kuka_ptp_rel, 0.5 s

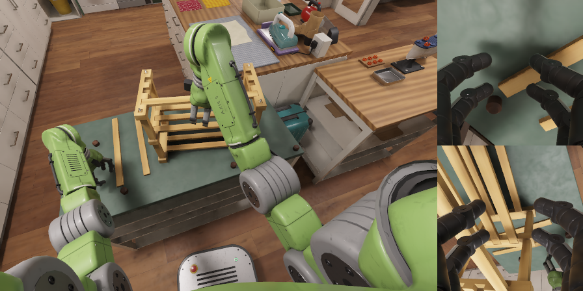R joints -19 -3 90 43 111 159 -31, 533 -41 339, 22 8 -97, -92 34 -18, 48, tips 18 -32 146, 18 32 147, -18 32 147, -18 -32 147. L joints 24 3 58 32 142 115 -88, 521 393 65, -1 1 -100, 89 -45 -1, 37, tips 18 26 147, 18 -27 146, -18 -26 146, -18 27 147. Torso joints 765. Base. Camera 102 -12 799, 54 -10 -84, -19 -98 0

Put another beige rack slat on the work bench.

R: PTP_REL {A1 2.47, A2 37.89, A3 -20.13, A4 -30.18, A5 0.79, A6 -1.06, A7 -13.98}
R: GRIP(48.1)
L: PTP_REL {A1 0.07, A2 -0.45, A3 0.38, A4 0.25, A5 -0.05, A6 0.15, A7 -0.15}
L: GRIP(37.1)
